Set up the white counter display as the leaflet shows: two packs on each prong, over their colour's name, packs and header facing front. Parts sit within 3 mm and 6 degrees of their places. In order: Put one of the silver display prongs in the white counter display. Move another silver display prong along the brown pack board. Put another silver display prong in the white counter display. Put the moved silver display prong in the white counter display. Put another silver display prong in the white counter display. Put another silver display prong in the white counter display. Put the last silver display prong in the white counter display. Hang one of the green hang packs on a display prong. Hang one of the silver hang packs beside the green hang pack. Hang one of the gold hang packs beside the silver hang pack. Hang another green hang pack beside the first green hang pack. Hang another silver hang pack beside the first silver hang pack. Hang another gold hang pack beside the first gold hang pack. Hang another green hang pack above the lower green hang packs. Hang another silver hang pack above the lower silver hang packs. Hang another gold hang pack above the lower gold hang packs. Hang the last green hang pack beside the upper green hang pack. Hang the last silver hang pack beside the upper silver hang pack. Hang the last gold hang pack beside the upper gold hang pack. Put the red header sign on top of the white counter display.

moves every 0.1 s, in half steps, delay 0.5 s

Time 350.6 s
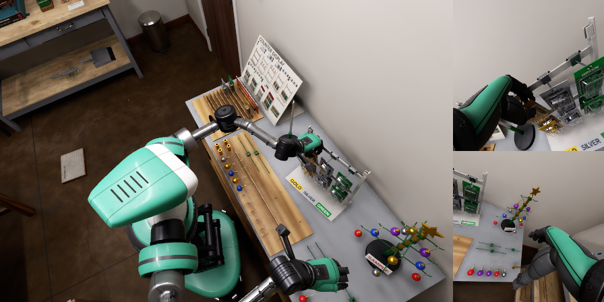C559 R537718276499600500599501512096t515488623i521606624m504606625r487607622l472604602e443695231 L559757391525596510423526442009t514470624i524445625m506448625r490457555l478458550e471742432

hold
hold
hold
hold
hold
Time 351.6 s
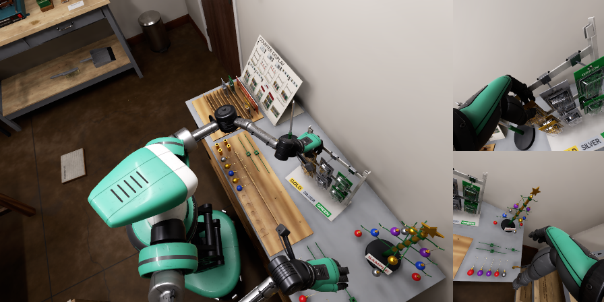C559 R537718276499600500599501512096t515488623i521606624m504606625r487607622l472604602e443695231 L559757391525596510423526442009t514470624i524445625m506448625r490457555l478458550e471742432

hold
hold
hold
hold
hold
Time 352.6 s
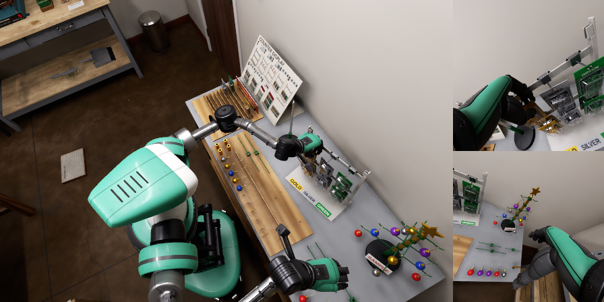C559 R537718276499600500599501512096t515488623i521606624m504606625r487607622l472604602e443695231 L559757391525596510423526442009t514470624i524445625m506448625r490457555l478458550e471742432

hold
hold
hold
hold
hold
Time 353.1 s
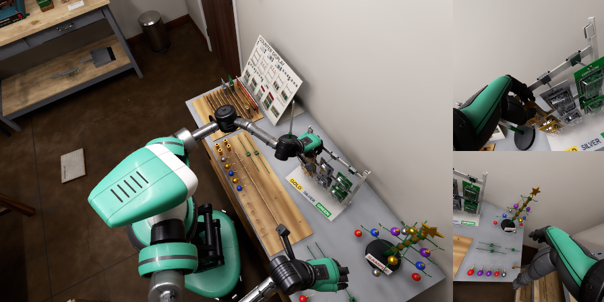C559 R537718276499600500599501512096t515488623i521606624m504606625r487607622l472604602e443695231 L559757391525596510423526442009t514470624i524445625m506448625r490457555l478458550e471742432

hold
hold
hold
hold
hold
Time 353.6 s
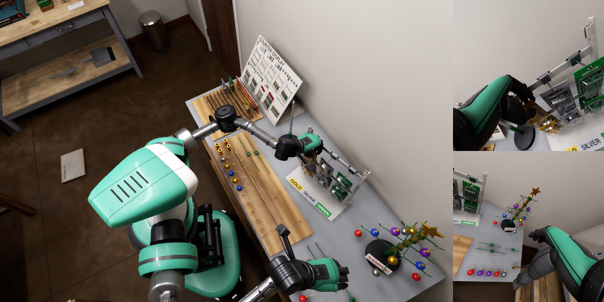C559 R537718276499600500599501512096t515488623i521606624m504606625r487607622l472604602e443695231 L559757391525596510423526442009t514470624i524445625m506448625r490457555l478458550e471742432

hold
hold
L500494500
L500486500
L499470501
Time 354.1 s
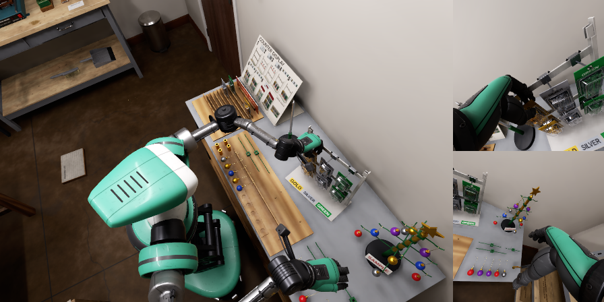C559 R537718276499600500599501512096t515488623i521606624m504606625r487607622l472604602e443695231 L559757391525596510423526442009t514470624i524445625m506448625r490457555l478458550e471742432

L496456501e502474496
L480458499
L462468506500502500500
L445484529
L436496555499502501500
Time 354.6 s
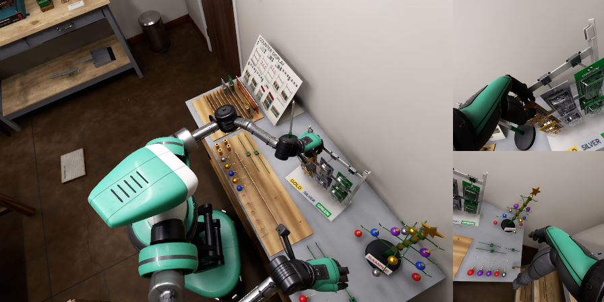C559 R537718276499600500599501512096t515488623i521606624m504606625r487607622l472604602e443695231 L559755391525596510423526442009t514470624i524445625m506448625r490457555l478458550e471741432

L434508576
L434516587499504501500e421516580
L433520590e410512576
L435520591498502504500e403512569
L438520591498504504500e396506559
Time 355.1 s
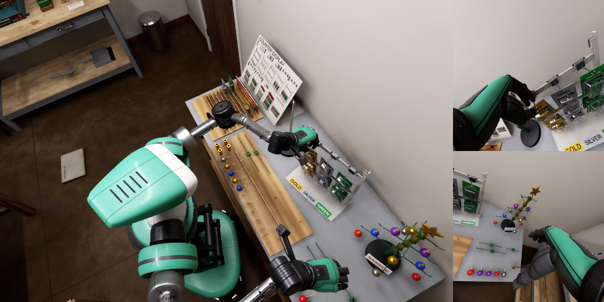C559 R537718276499600500599501512096t515488623i521606624m504606625r487607622l472604602e443694231 L548747397525596509422526442009t514470624i524445625m506448625r490457555l478458550e465739440

L440522591499504501500e387502552
L442522593499504501500e380494541
L443524594497504503500
L446524594
L445524593499504501500
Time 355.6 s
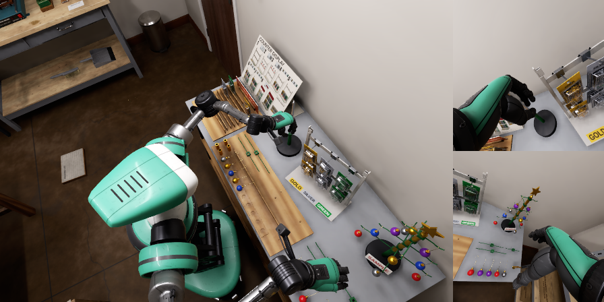C559 R537718276499600500599501512096t515488623i521606624m504606625r487607622l472604602e443695231 L532751419525597507421524444009t514470624i524445625m506448625r490457555l478458550e440742460

L446522594499504501500
L446522594499504501500
L449524595499504501500e413482483
L447524596497504500500
L447524596497504500500
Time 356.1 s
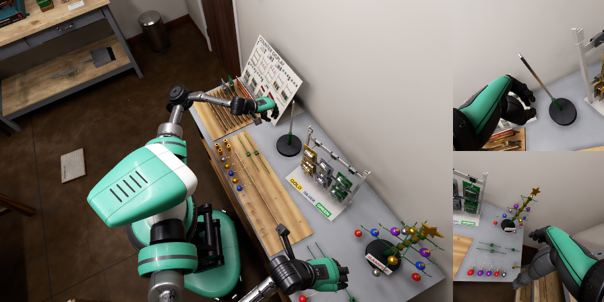C559 R537718276499600500599501512096t515488623i521606624m504606625r487607622l472604602e443694231 L516758447524597505418523447009t514470624i524445625m506448625r490457555l478458550e407739467

L447524596499502501500
L449524595499504501500
L449526595
L449526597499504501500e478506491
L449526597
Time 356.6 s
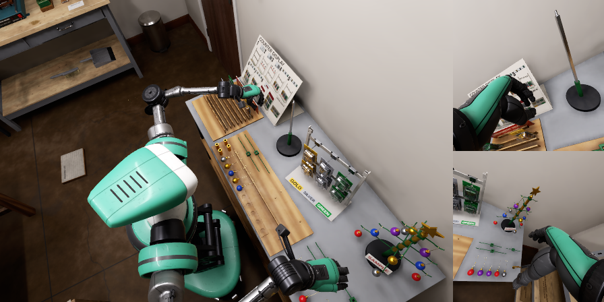C559 R537718276499600500599501512096t515488623i521606624m504606625r487607622l472604602e443695231 L503764471523597502416521450009t514470624i524445625m506448625r490457555l478458550e384733462

L449524595499504501500
L449526595
L450526596500504500500
L450528596500504500500
L447528596
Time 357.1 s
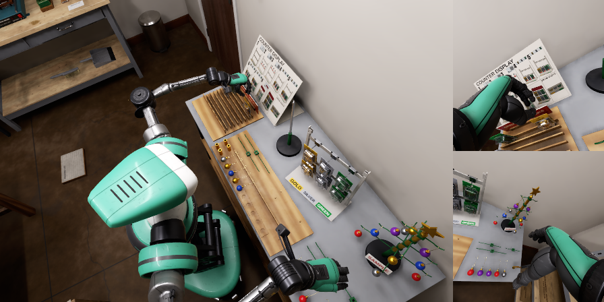C559 R537718276500600500599500512096t515488623i521606624m504606625r487607622l472604602e443694231 L489771497522598500414519453009t514470624i524445625m506448625r490457555l478458550e376732459

L449528595500502500500
L453530590500502500500
L458530581500502500500
L465530565501502501500
L473528550
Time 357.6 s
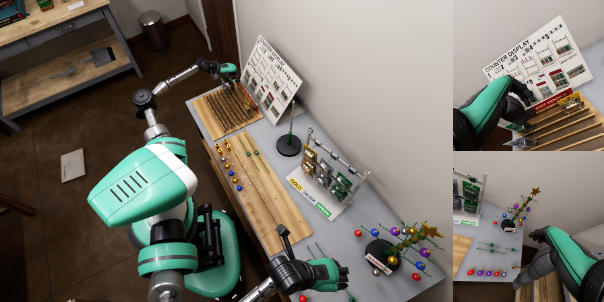C559 R537718276500600500599501512096t515488623i521606624m504606625r487607622l472604602e443694231 L475779524522598498412518455009t514470624i524445625m506448625r490457555l478458550e379737461

L485524531501500501500
L492518515
hold
L499502501500500500500
hold
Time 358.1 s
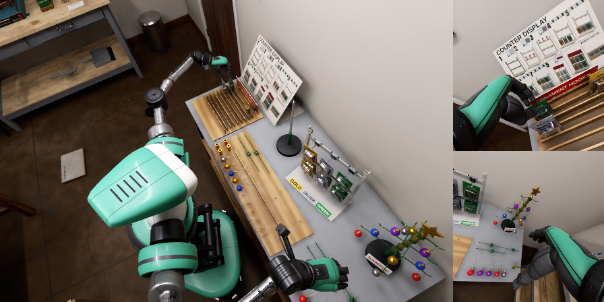C559 R537718276500600500599500512096t515488623i521606624m504606625r487607622l472604602e443694231 L464787545521598496411518457009t514470624i524445625m506448625r490457555l478458550e393741465

hold
hold
L504504502t501499500i500492500m500490500r500503510l501502508
L511508503
L517514506
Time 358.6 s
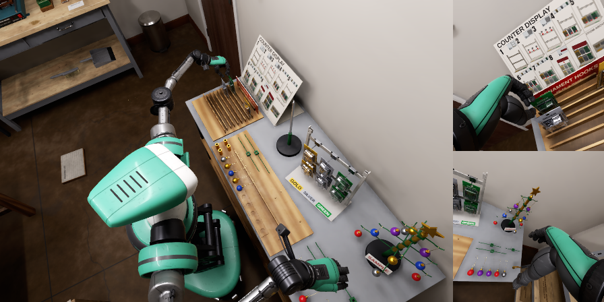C559 R537718276500600500599501512096t515488623i521606624m504606625r487607622l472604602e443694231 L462790548521598496411518458009t514470624i524445625m506448625r490457555l478458550e396741466

L520518506l500501502
L515522505r500500501l500500502
L508524503l500500501
L501522501
L500520500
L500512500
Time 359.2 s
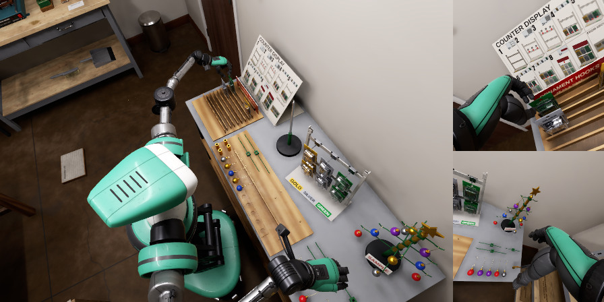C559 R537718276500600500599501512096t515488623i521606624m504606625r487607622l472604602e443694231 L465793549521598496411517458016t515470624i524438625m506438625r490460565l479461558e401742466

L500504500
hold
hold
hold
L500500500t500496500i500503500m500504500
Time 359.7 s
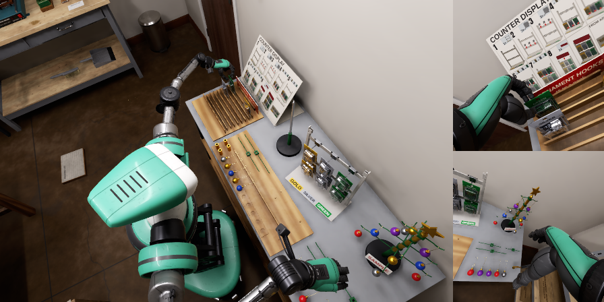C559 R537718276500600500599501512096t515488623i521606624m504606625r487607622l472604602e443694231 L467799549521598496411518458017t515470624i524437625m506438625r490460566l479461559e404743467

hold
Lt500496500i500503500m500505500
Lt500496500i500503500m500505500
Lt500496500i500503500m500505500
Lt500496500i500503500m500505500
Lt500496500i500504500m500504500
Lt500496500m500501500
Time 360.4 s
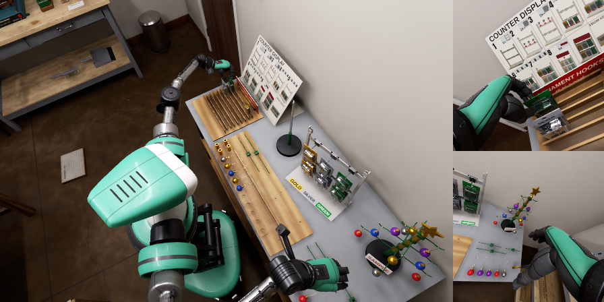C559 R537718276499600500599501512096t515488623i521606624m504606625r487607622l472604602e443694231 L467799549521598497411518458010t515466624i524440625m506442625r490460566l479461559e404743467

Lt500496500i500504500m500499499
Lt500501500i500504500
Lt500497499i499500500m500503499
Lt501492497i498502498m499505498r500499499l500500499
Lt501486495i498504497m499507497r500500497l500500497
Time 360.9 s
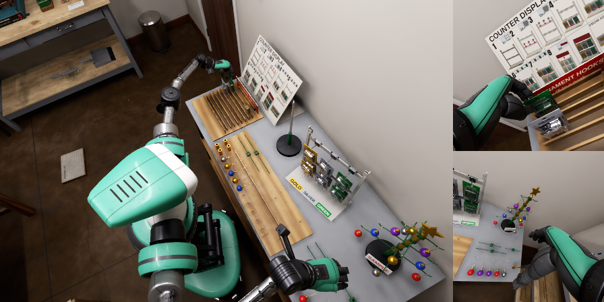C559 R537718276499600500599501512096t515488623i521606624m504606625r487607622l472604602e443694231 L467799549521598497411518458000t515460625i524446625m506447626r490460566l479461559e404743467

Lt501485495i499506498m499507497l501500497
Lr500500497
Lr500500497l501499498
Lm500508496l501499498
Lr500500497l500500498
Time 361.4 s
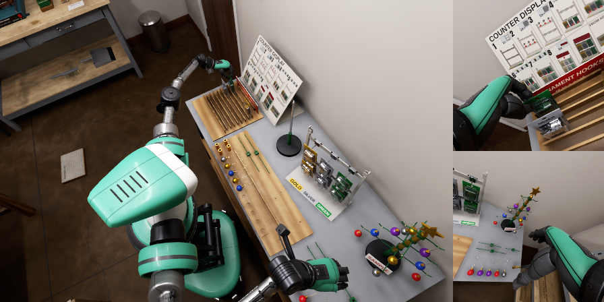C559 R537718276499600500599501512096t515488623i521606624m504606625r487607622l472604602e443694231 L467799549521598497411517458000t515459624i523446624m506447625r490460565l478461558e404743467

Lt501487495l500500498
Lr500499497l500500498
hold
L500498500r500499498l500499498
L500496500
L500492500
L500488500r500499499l500499499
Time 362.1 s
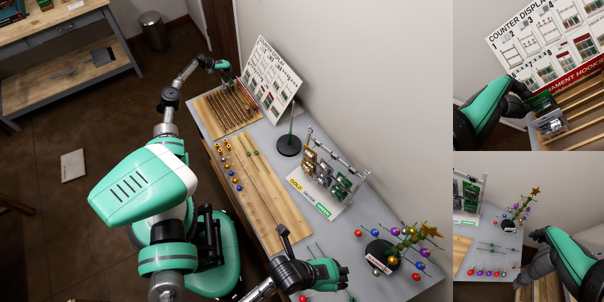C559 R537718276500600500599501512096t515488623i521606624m504606625r487607622l472604602e443694231 L467799549521598497411518458000t515458624i524447625m507447625r490460558l479460553e404743467

L500486500
L500484500
L499480499r499498499
L499474499
L500464500
L501452499
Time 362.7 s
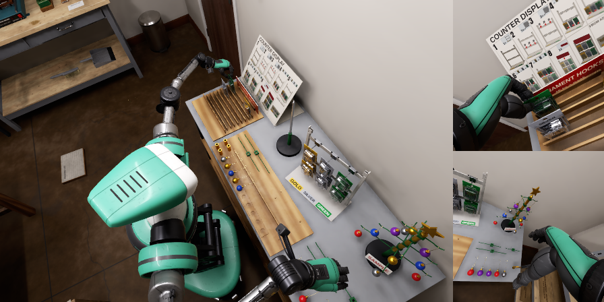C559 R537718276499600500599501512096t515488623i521606624m504606625r487607622l472604602e443694231 L467797549521598497411517458000t515458624i524447625m507447625r490458556l478459551e403742467

L503444492
L508438482
L515436461
L525436436e440502488
L531444416e435504484
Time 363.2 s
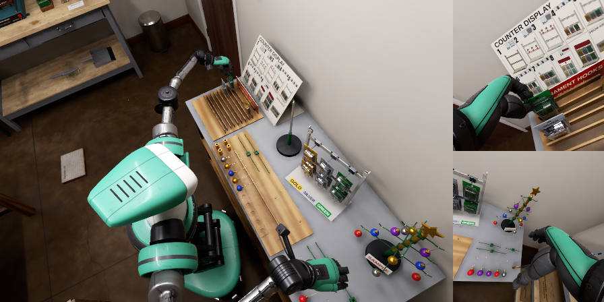C559 R537718276500600500599501512096t515488623i521606624m504606625r487607622l472604602e443694231 L467790549521598497411518457000t515458624i524447625m507447625r490457556l478458551e401741467

L536454406e441500481
L537462402499498499500e451496483
L537472399
L540474399499498499500
L542474398500498497500
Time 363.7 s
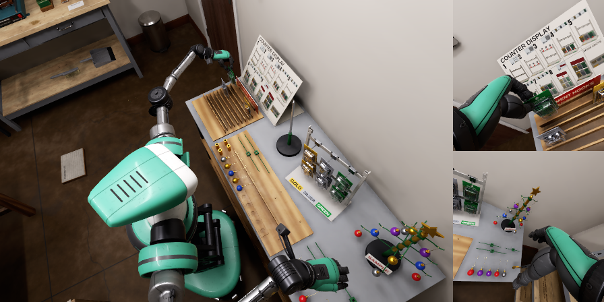C559 R537718276499600500599501512096t515488623i521606624m504606625r487607622l472604602e443695231 L471774539521598497411518457000t515458624i524447625m507447625r490457556l478458551e388741464

L542478398
L540482399499498499500
L540484399500498497500e500498500
L543486400500498497500e503502503
L543488400500496497500e515498508
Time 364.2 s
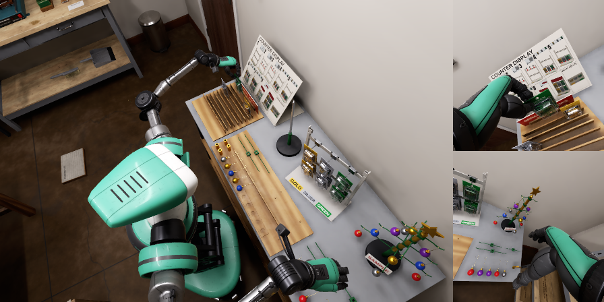C559 R537718276499600500599501512096t515488623i521606624m504606625r487607622l472604602e443695231 L482764509523597499413520455000t515458624i524446625m507447625r490457556l478458551e377739460

L543492400500496497500e524498511
L543492400500498497500
L544492401500498497500
L544492401500496497500
L546494400500496497500
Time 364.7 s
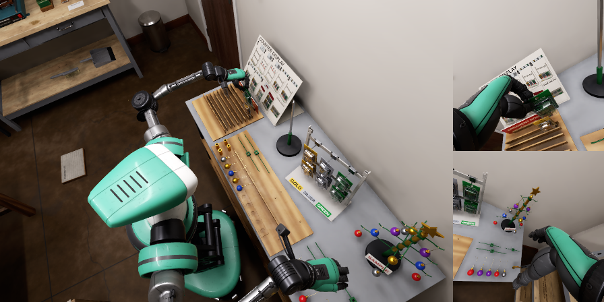C559 R537718276500600500599501512096t515488623i521606624m504606625r487607622l472604602e443694231 L492760484525597500414522453000t515458624i524446625m507447625r490457556l478458551e377737460

L547494401500496497500
L547494401500496497500
L546496402502496496500
L548496403502496496500
L548494403502496496500e621510491
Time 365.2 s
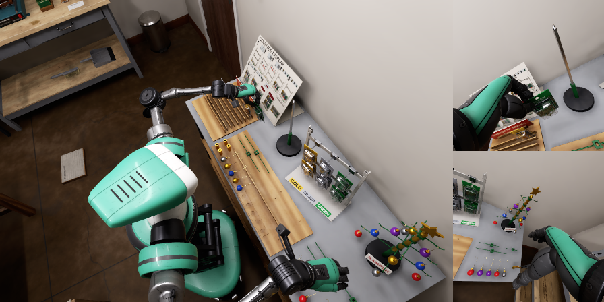C559 R537718276500600500599501512096t515488623i521606624m504606625r487607622l472604602e443695231 L504758457527596502417525451000t515458624i524446625m507447625r490457556l478458551e391737465

L548494403e621506480
L551496403503496497500e618498471
L553498404503496497500e619500457
L554496406502496496500e612500447
L555498407500496497500e605498437
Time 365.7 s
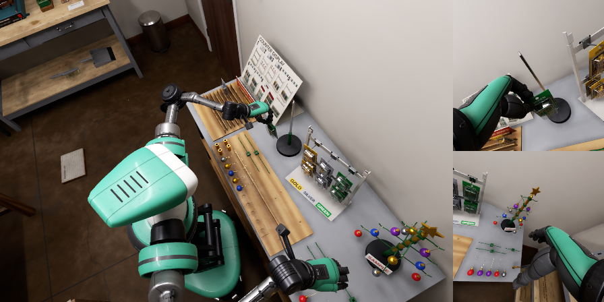C559 R537718276500600500599500512096t515488623i521606624m504606625r487607622l472604602e443695231 L518756427531595504420528447000t515458624i524446625m507447625r490457556l478458551e419740466

L558498407502496496500e597496431
L560498409e587496426
L561498410502498496500e581494416
L564496410502496496500e571490415
L566496413e562488409
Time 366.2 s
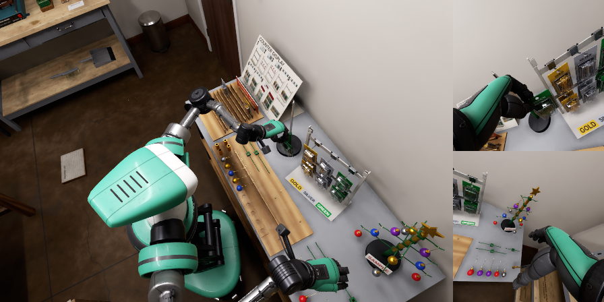C559 R537718276500600500599501512096t515488623i521606624m504606625r487607622l472604602e443694231 L533755401533594506423531445000t515458624i524446625m507447625r490457556l478458551e451740453

L569498416502498496500e554492406
L570496423500498494500t501488496m499508496e544490407
L570498432499498496500e534492411
L555498454e522494433
L526500481500500497500
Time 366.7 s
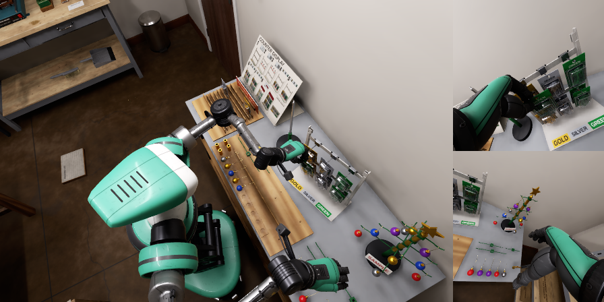C559 R537718276499600500599501512096t515488623i521606624m504606625r487607622l472604602e443695231 L550755376535593509425533443000t515458624i524446625m507447625r490457556l478458551e472737430

hold
hold
hold
hold
L523498495
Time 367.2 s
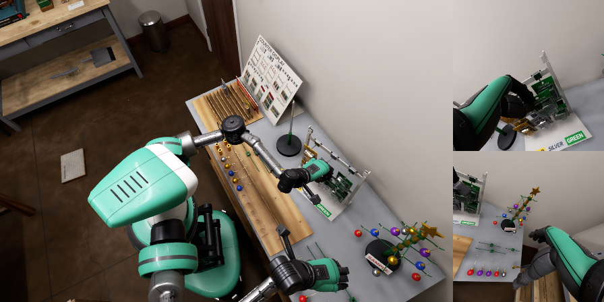C559 R537718276499600500599501512096t515488623i521606624m504606625r487607622l472604602e443695231 L565755361536593510427535441000t515459624i524447625m507448625r490457556l478458551e479735410

L543498493500498497500
L538498500
L522500506
L508498506
hold
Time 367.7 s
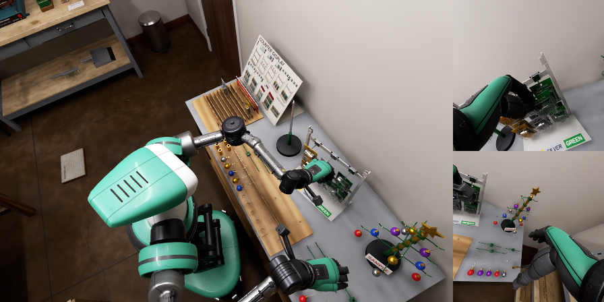C559 R537718276500600500599501512096t515488623i521606624m504606625r487607622l472604602e443695231 L565755361537592510427536441000t515459624i524447625m507448625r490457556l478458551e480735409

L500498500
hold
hold
hold
hold
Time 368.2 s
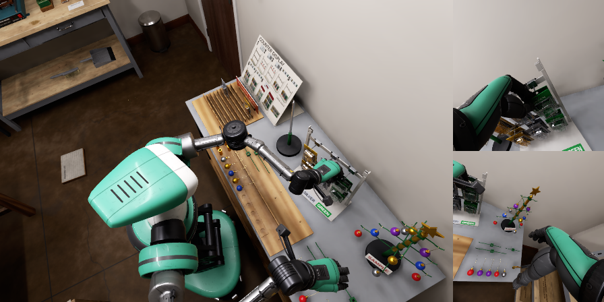C559 R537718276500600500599501512096t515488623i521606624m504606625r487607622l472604602e443695231 L572755361538592510428536441000t515459624i524447625m507448625r490457556l478458551e480735406

L504500507500504503500
L509502513500508506500
L514502515
L514502512
L511500509
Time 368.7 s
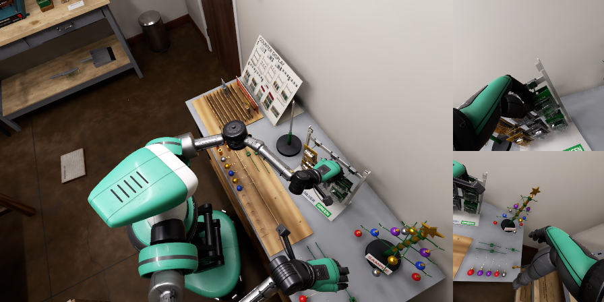C559 R537718276499600500599501512096t515488623i521606624m504606625r487607622l472604602e443695231 L573755361538592511428537441000t515459624i524447625m507448625r490457556l478458551e480735406

L510500507
L508500506499500501500
L505502506497500503500
L504502504496500504500
L504500504494502505500
